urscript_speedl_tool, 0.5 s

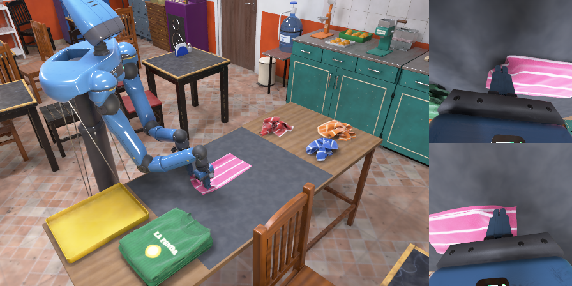R -76 1134 1286, 12 99 3, -76 11 -64, 2. L -171 1131 1395, 19 96 -19, 76 -2 65, 2. Base. Camera 1981, -2 56 83, 100 3 0

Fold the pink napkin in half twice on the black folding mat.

speedl(in_tool([0.002, 0.034, 0.045, -0.07, -0.08, -0.01]), a=5) # right
rq_move(255) # right
speedl(in_tool([0.013, -0.029, 0.048, 0.04, 0.06, -0.01]), a=5) # left
rq_move(255) # left
set_base([0.000, 0.000, 0.000])
